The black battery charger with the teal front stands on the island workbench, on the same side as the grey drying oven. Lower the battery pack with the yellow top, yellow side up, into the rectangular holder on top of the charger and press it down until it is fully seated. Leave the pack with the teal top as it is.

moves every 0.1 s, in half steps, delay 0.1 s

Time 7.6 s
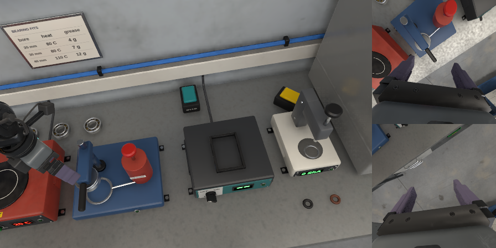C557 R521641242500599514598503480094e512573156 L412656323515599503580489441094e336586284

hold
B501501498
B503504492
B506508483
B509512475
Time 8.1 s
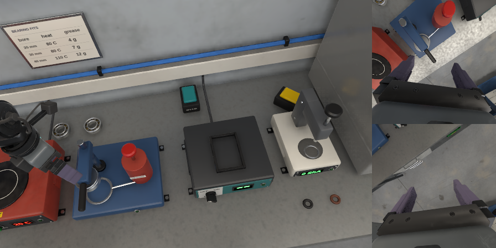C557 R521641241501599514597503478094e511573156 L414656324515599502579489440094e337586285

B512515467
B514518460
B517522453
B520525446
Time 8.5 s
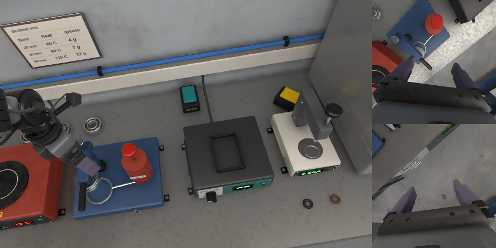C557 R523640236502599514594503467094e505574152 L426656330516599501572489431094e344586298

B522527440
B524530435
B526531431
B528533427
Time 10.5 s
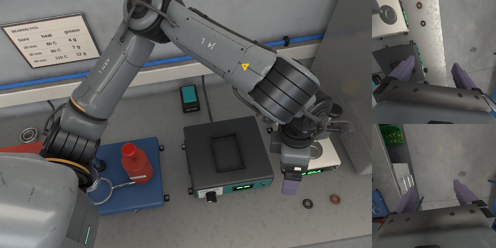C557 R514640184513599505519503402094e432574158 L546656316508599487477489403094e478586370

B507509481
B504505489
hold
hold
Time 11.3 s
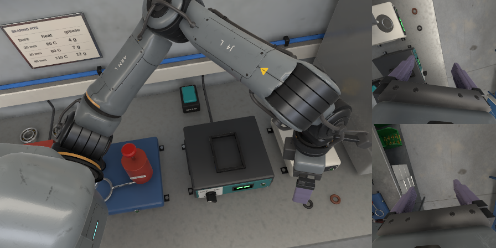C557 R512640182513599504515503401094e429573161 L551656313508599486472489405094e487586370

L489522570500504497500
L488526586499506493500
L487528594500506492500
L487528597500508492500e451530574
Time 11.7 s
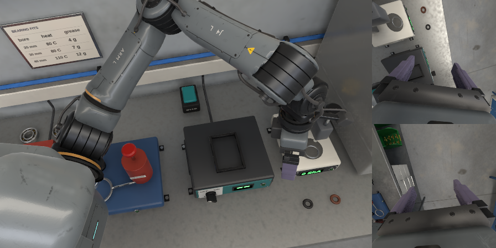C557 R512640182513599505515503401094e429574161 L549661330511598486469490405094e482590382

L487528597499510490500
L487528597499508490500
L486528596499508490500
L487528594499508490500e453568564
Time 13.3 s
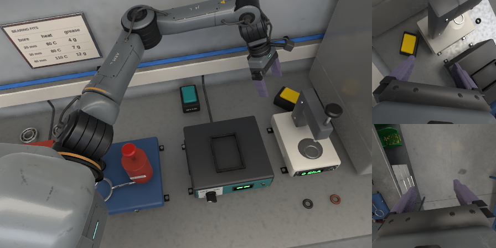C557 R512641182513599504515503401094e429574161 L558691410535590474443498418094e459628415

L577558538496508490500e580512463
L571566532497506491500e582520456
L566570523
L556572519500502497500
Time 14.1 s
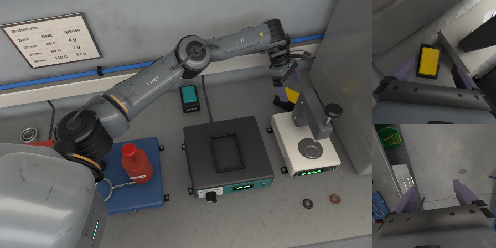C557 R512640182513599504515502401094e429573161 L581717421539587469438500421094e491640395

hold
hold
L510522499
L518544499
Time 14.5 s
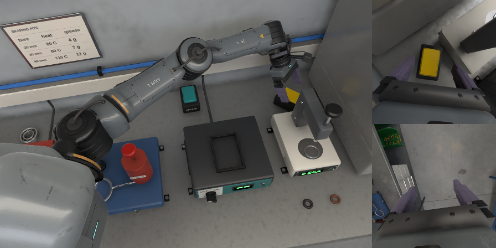C557 R512641182513599505515503401094e429573161 L582717421539587469439500421094e492641394

L520552495500498500500
L518548496
L513542499
L509536497
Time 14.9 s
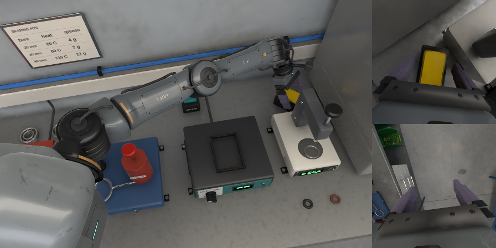C557 R512640182513599504515503401094e429573161 L586728421539587470439500421094e497652386

L506520497
hold
hold
L501500501500500500460
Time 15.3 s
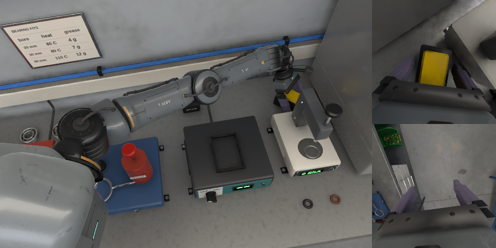C557 R512640182513599504515503401094e429573161 L587732420539587470439500421094e497658384

L500500500500500500460
L499500499500500500460
L500500500
L500500500500500500460
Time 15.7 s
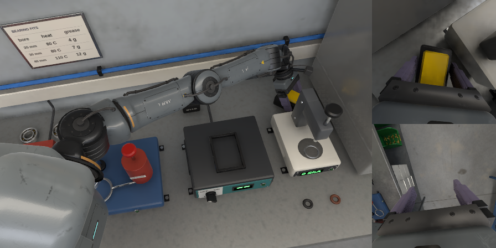C557 R512640182513599505515503401094e429573161 L587732420540587470439500421076e497658384

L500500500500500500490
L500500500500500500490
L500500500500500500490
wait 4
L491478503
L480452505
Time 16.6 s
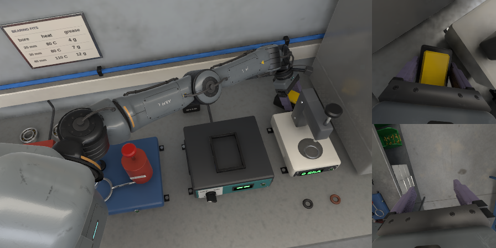C557 R512641182513599505515503401094e429573161 L587732420540587470439500421076e497658384

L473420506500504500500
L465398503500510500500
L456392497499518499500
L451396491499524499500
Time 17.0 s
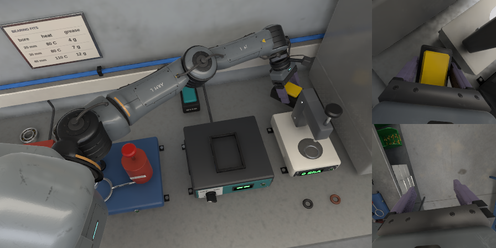C557 R512640182513599505515503401094e429573161 L581718421539587469437501422076e493642393

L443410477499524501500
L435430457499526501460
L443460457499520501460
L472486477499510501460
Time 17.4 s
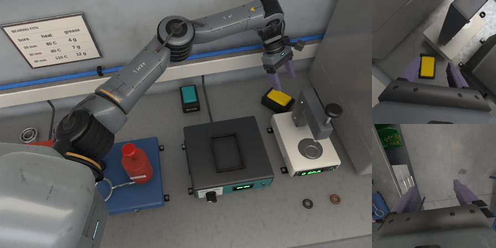C557 R512640182513599505515503401094e429573161 L569698416533586462424501435066e480629404

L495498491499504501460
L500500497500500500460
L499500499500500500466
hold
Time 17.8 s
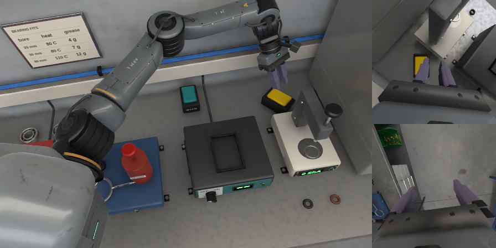C557 R512640182513599505515503401094e429573161 L565696413531587461421501438026e476628407

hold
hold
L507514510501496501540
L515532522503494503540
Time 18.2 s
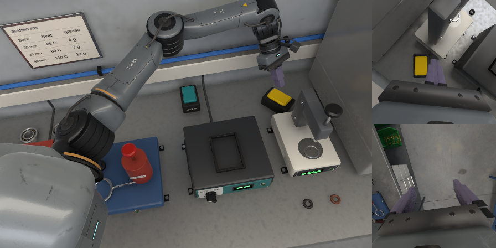C557 R512640182513599505515503401094e429573161 L565696413531586461421501439000e476628407

L522548529504488504540
L525560532507484504540
L520568527507484507540
L515568522505484506540
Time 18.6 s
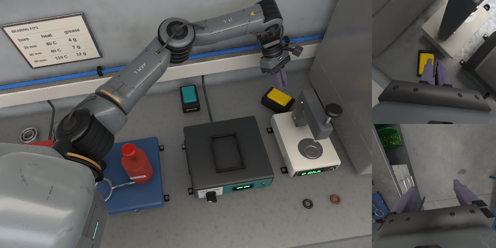C557 R512640182513599504515503401094e429573161 L570706419531589466427500432019e483632402

L510554513506490503540
L504538510503496500540
L504520504500498500540
L501506501500498500528
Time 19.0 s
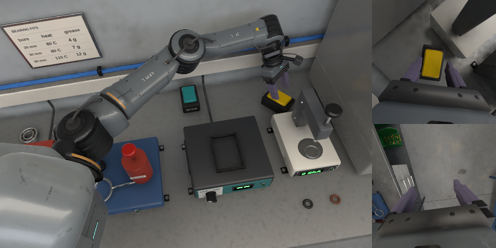C557 R512641182513599504515503401094e429573161 L572718422531591471432500427066e488638398

hold
hold
hold
hold
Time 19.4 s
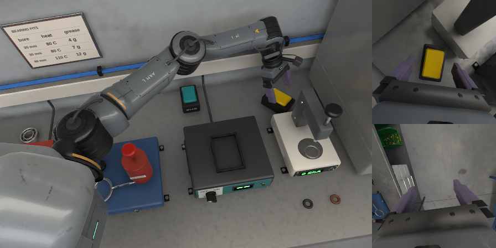C557 R512641182513599505515503401094e429573161 L572719422531591471432500426094e488639398

L503520497
L506540495
L506546492
L506540495
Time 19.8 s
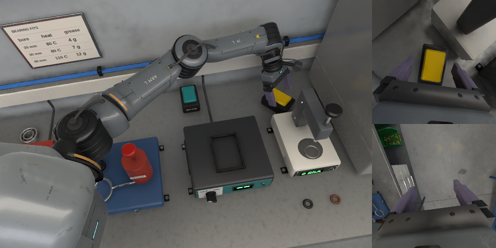C557 R512641182513599504515503401094e429573161 L573725421531591471432500426094e489641397

L506536495
L504530496
L503518497
hold
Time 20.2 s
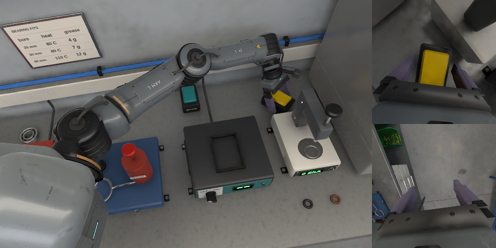C557 R512640182513599504515503401094e429573161 L574732420531591471432500426094e491646395

L501500501
L500500503500500500460
L500500500500500500460
L500500500500500500460
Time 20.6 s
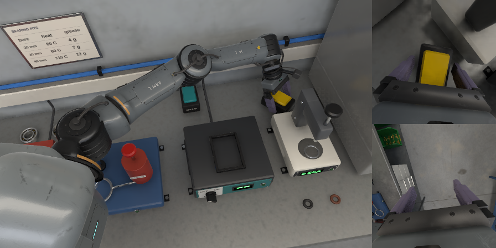C557 R512641182513599504515503401094e429573161 L574732420531591471432500426094e491647394

hold
hold
hold
L500500500500500500460
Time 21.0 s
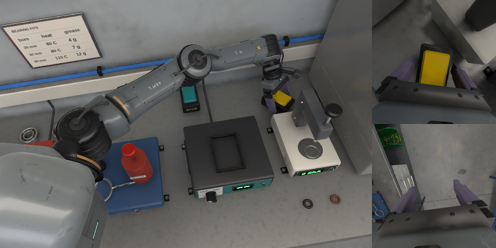C557 R512641182513599505515503401094e429573161 L574732420531591471432500426084e491647394

L500500500500500500460
L500500500500500500490
L500500500500500500490
L500500500500500500490
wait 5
L492476500
L483448500500502500500
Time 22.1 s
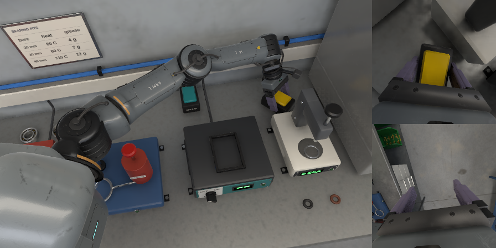C557 R512640182513599504515503401094e429573161 L574732420531591471432500426076e491647394

L476418504501506499500
L469398502500510500500
L459394489497516500500
L454400475499522499500
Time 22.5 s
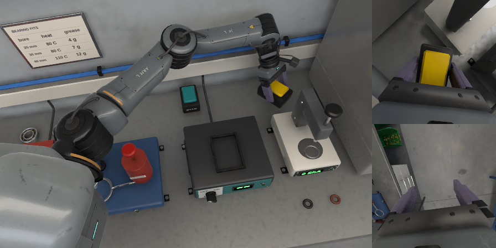C557 R512640182513599505515503401094e429573161 L567714420529591470428500430076e483637403

L445414459500526500500
L438428443499526501500
L436446426497526500500
L435464416497526500500
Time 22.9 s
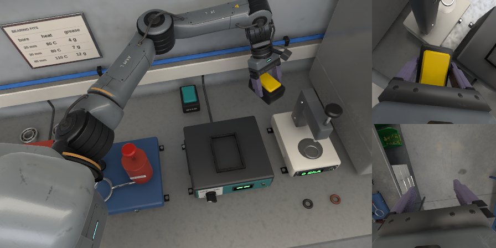C557 R512640182513599505515503401094e429573161 L554697410524591465417500445076e469629411

L436480412499526501500
L439488409500526500500
L439494406500526500500
L436496406499526501500
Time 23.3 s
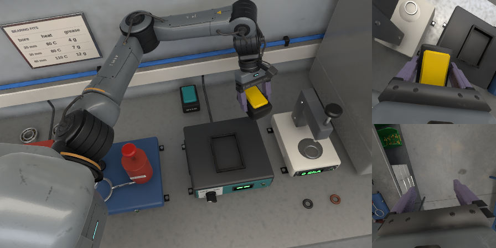C557 R512640182513599505515503401094e429573161 L540694390516591462408501462076e457633416

L438498408497526500500
L439498409497526500500
L439502412499522501500
L443506416500518500500
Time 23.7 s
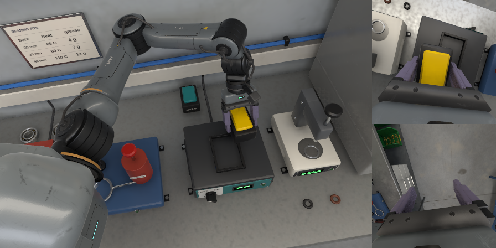C557 R512640182513599505515503401094e429573161 L526695370508591459402500480076e450636418

L455510435
L469510455499504501500
L485504476
hold
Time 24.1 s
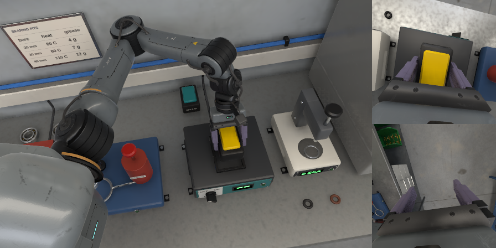C557 R512641182513599504515503401094e429573161 L517698357505591458401500487076e448638419

hold
hold
L497508500
L494520500500498500500
L497524500
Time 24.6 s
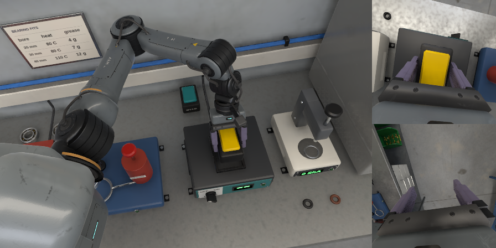C557 R512640182513599504515503401094e429573161 L517699356505591458401499487076e448638419

L500522500
L501520501
L500520503
L500518503
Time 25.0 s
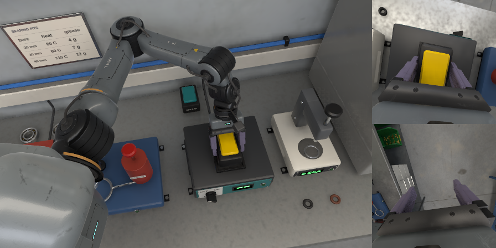C557 R512640182513599504515503401094e429573161 L516705356505591458401499486076e447639419

L501516501
L499512501500500500500
hold
L497512500
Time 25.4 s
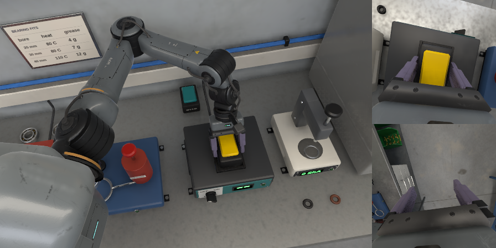C557 R512640182513599505515503401094e429573161 L517707356506591458401500486076e447639419

hold
hold
L497506500
L497502500500500500518
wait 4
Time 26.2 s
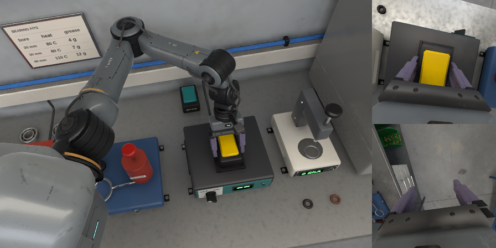C557 R512640182513599505515503401094e429573161 L517707356506591458401500486082e447639419

hold
L501496499
L501480499
L503460500
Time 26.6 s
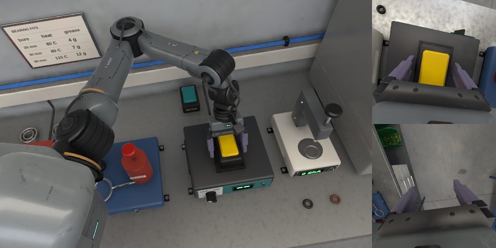C557 R512640182513599505515503401094e429573161 L516707356506591458401500486094e447639419

L508442500
L516428499
L524424496
L528428495
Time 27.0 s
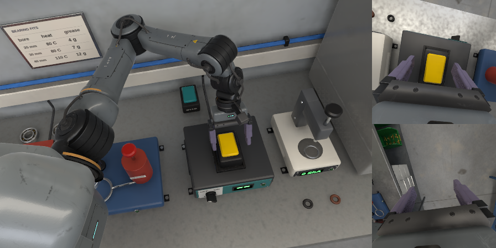C557 R512641182513599505515503401094e429573161 L519693356506591458401500486094e449637419

L526442495
L520458495e517470492
L511478498e507474496
hold
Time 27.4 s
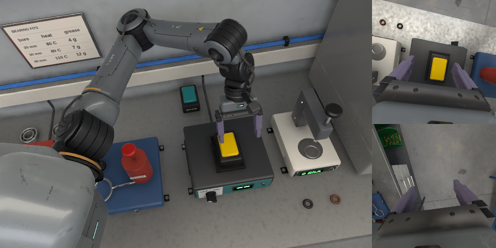C557 R512641182513599505515503401094e429573161 L524681355506591458401500486094e455632417

hold
hold
hold
hold
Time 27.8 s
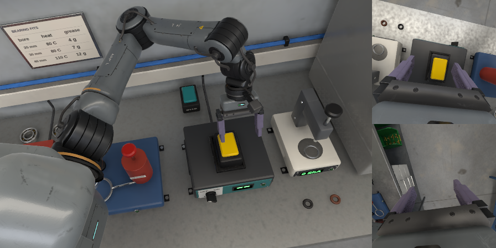C557 R512640182513599505515503401094e429574161 L524681355506591458401500486094e455630417

hold
hold
hold
hold
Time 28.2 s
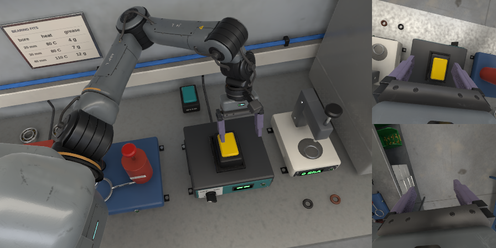C557 R512640182513599505515503401094e429574161 L524681355506591458401500486094e455630417

hold
hold
hold
hold
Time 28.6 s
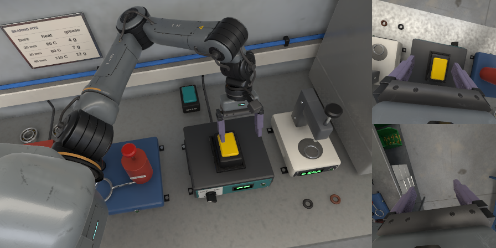C557 R512640182513599505515503401094e429574161 L524681355506591458401500486094e455630417

done
